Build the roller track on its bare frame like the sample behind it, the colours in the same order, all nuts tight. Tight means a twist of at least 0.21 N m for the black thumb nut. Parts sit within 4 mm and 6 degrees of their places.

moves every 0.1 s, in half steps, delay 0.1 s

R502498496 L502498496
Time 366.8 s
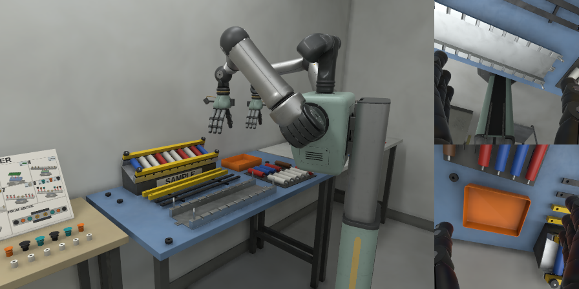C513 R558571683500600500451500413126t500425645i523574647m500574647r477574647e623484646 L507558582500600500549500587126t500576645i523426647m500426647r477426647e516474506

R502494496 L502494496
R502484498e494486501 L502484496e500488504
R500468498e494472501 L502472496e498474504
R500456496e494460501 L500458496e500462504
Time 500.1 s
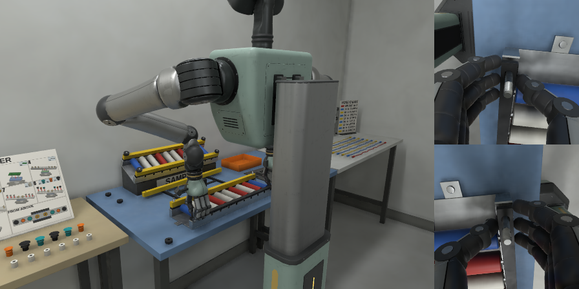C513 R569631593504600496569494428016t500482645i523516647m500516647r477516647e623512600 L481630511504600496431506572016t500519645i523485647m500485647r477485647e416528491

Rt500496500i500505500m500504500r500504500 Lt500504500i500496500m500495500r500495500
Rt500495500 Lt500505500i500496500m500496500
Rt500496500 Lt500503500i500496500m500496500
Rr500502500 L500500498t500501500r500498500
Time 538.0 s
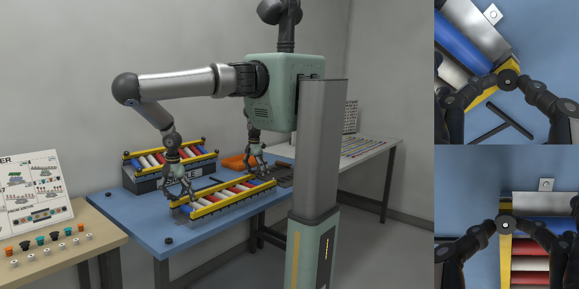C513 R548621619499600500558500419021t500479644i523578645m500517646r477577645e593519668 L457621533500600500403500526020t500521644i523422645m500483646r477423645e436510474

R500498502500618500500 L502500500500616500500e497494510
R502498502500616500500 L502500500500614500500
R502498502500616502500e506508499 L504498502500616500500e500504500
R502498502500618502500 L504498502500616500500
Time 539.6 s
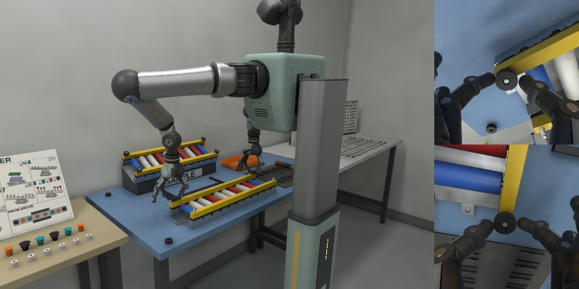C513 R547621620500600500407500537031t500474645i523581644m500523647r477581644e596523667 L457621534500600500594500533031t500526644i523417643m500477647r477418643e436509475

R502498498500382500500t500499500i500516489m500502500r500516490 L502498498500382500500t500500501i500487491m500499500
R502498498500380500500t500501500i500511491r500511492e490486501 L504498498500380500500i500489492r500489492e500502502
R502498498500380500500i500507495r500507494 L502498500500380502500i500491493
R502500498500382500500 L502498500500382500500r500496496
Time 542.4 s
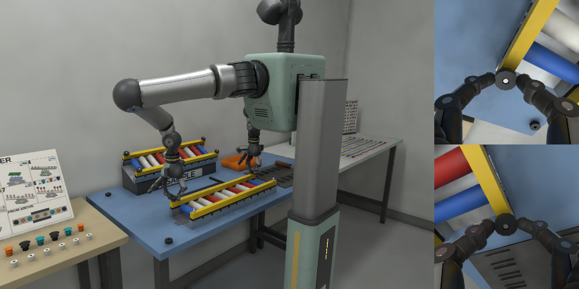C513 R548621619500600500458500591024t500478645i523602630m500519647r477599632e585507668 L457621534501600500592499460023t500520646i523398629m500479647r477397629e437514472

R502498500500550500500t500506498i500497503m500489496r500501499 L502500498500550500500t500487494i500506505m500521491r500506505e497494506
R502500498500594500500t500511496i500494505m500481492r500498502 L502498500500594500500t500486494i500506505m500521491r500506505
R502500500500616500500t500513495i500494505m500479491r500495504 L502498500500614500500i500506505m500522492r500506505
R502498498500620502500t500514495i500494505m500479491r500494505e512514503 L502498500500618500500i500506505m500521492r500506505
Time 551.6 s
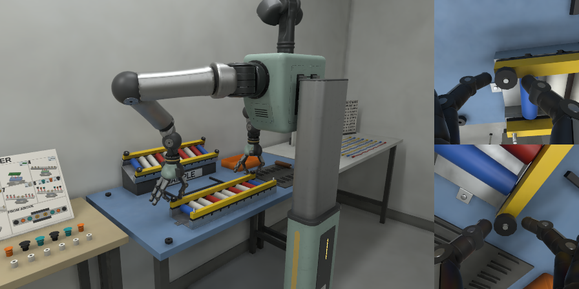C513 R547622619500600500400500495036t500472645i523593637m500526647r477595636e593521667 L457621533501600500572500570036t500527645i523407637m500474646r477405636e436509475

R504498500500384500500i500507494e492484503 L504500500500382500500i500493494r500496497
R502498500500384500500i500504496r500504496 L502498500500382500500r500493494
R502498500500384500500r500504497 L500498498500382500500i500496496r500496496e500498502
R502498500500384500500 L500500500500384502500r500497497
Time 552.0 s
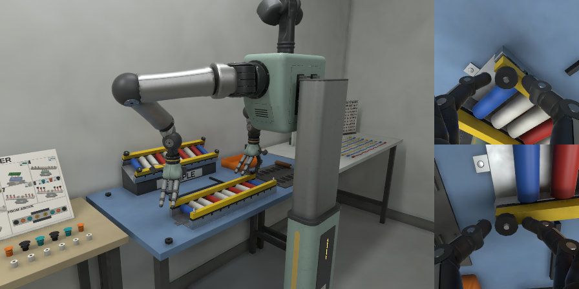C513 R547622619500600500439500421036t500473645i523599632m500526647r477600631e592518668 L457621533501600500492500600036t500527645i523402633m500474646r477399631e436510474

R502500500500384500500i500502498 L502500500500384502500
R502500500500386500500 L504498500500384500500
R504498500500386500500i500502498 L504498498500384500500
R504498500500384500500 L504498498500382500500i500496496e500502504
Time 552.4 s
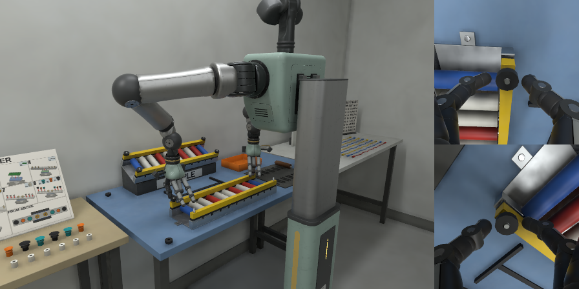C513 R547622619500600500520500402036t500473645i523597634m500526647r477603629e591516668 L457621533500600500419500558036t500527645i523402633m500474646r477398629e436512473

R502500500500384500500i500502498 L504498500500382500500
R502500500500384500500i500503497 L502498502500384500500
R502498500500384500500e488482501 L502498500500382500500
R502498500500384500500i500505496 L502498498500382500500i500496496
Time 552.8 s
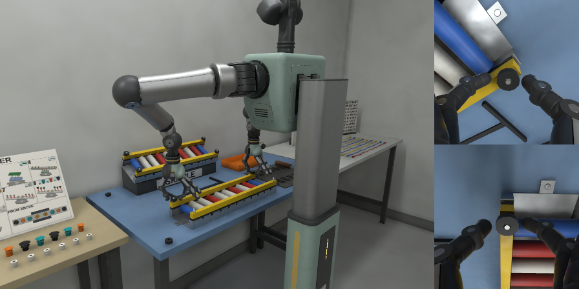C513 R547622619500600500588500452036t500473645i523595636m500526647r477603629e589513668 L457621533500600500403500475036t500527645i523402633m500474646r477398629e437513473

R502498500500384500500 L502498498500384500500e500502502
R504500500500384500500 L502500498498384500500i500494494
R502500500500384502500i500504496 L502498500500384500500
R502498500500384500500i500504497 L502498500500382500500
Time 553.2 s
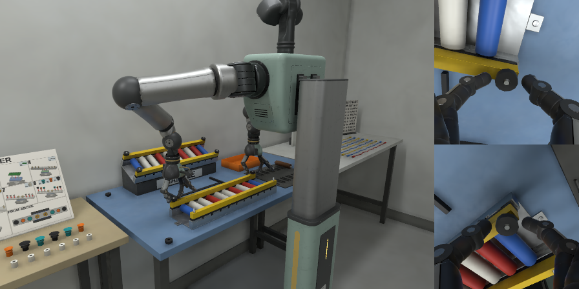C513 R548622619500600500593500536036t500473645i523599632m500526647r477603629e587511668 L457622533500600499457500410036t500527645i523402633m500474646r477398629e437514472

R502498500500384500500 L502498500500382500500i500496496e500502504
R502498500500384500500 L502500500500384500500
R504500500500386500500t500502500m500498500e510510501 L502500500500384502500t500497500m500501500
R504500498500384500500m500496499 L502498500500382502500t500497499i500496497m500502499
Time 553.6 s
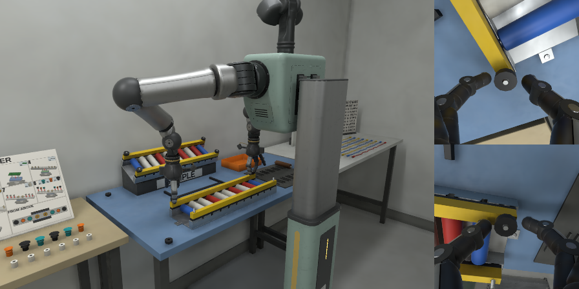C513 R547622619500600501533499594036t500473645i523602630m500526647r477603629e586509668 L457622533500600500542500409036t500527645i523401633m500474646r477398629e437514472

R504500500500392500500t500506498i500497502m500489497r500497503 L504498502500390500500t500493498i500498498m500509498r500503502
R502498500500432500500t500501500i500501500m500499500r500499500 L504498500500432500500t500499500i500496497m500502500r500499500
R502498498500476500500t500505499i500499501m500494498r500498501 L502498498500476500500t500496499i500498498m500505499r500500501
Rt500499501i500502499m500504501r500501499 L502498498500496500500t500501501m500498501r500498499
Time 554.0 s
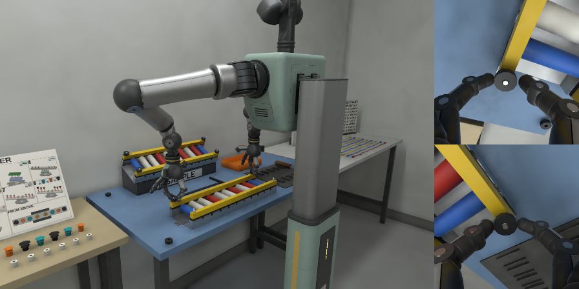C513 R548622619500600500472500596026t500476644i523601630m500520646r477601631e586509668 L457622534500600500587500451028t500523644i523399630m500478646r477398630e437515472

Rm500503501r500504496 L502498500m500499501
Rr500504496
Rt500501501m500500501 Lt500499500m500501500
R502496500t500505500m500495500r500503497 L500496500t500495500m500505500
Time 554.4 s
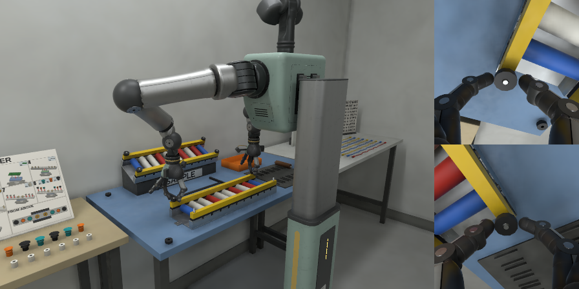C513 R548622619500600500472500596029t500476645i523602630m500523647r477599632e586509668 L457622533500600500588500452029t500524645i523398629m500477647r477397629e437515472

R502496500498500500500
Rt500506500m500495500 L500498500500500502500t500495500m500505500
Rt500502499m500498499 Lt500499500m500502500
R502500500t500510497i500499501m500486495r500503498 L502500500t500490497i500503502m500514495r500502501
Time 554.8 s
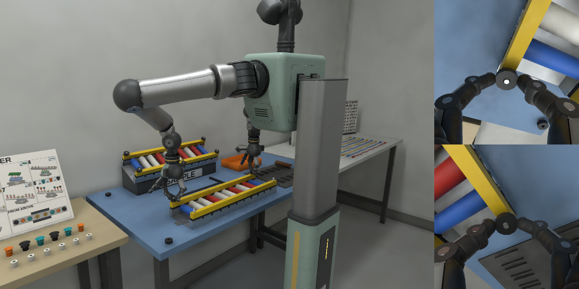C513 R548621619500600500472500596023t500479646i523602630m500519647r477598633e587509668 L457621534500600500588500452023t500521645i523398629m500480647r477397629e437515472

R502500500500508500500t500518493i500496503m500474488r500499500 L502500500500508500500t500482492i500506505m500526488r500505504
R502500500500546500500t500524489i500493506m500466482r500496503 L502500498500548500500t500476489i500506505m500533482r500506505e496492504
R502498500500588500500i500493506m500468483r500494505 L502498498500590500500i500506505m500532483r500506505
R502498500500608500500t500524489i500494505m500467483r500494505 L502498500500610500500i500506505m500533483r500506505
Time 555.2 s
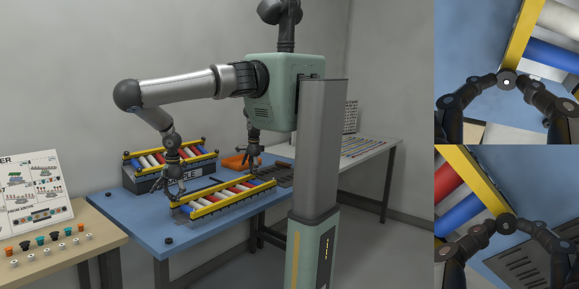C513 R548622619500600499495501600020t500480645i523597634m500517646r477597634e588510668 L457622534500600500574500433020t500519645i523403634m500482646r477402633e437514472

R502498500500614500500i500494505r500493505 L502498500500616500500t500477490i500507505r500506505
R502498500500612500500e506508499 L502498500500616500500i500507504r500507505
R502498500500612500500 L502498500500616500500i500507504r500506504
R500498500500612500500i500497502r500496503 L502496500500614500500i500507504r500503502e497492506
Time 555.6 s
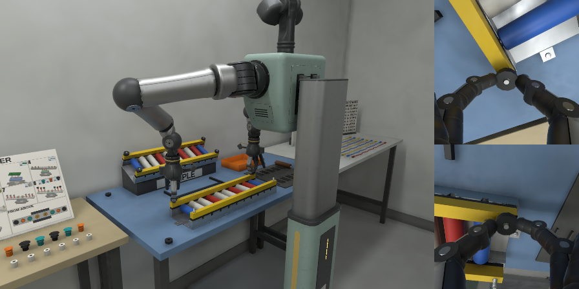C513 R548622619500600500570500571020t500480645i523591639m500517646r477589640e590513668 L457622534500600500497500400019t500519645i523411639m500482646r477409639e437514472

R500498500500614500500i500497502r500495503 L500496500500616500500i500507504r500503502
R502498500500614500500 L500498500500616500500i500507504r500503502
R502498500500612500500t500523490r500500499 L502496500500614502500
R502498500500614500500r500499500e504510498 L502498500500616502500e497492510
